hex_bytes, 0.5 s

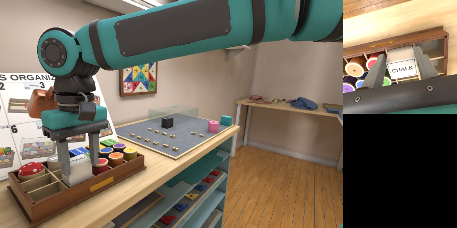R -188 200 356, 0 100 0, -62 0 -79, 49. Camera 1136, 1 22 97, 100 -4 0

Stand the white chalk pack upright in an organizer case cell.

8067FF89380080080099C
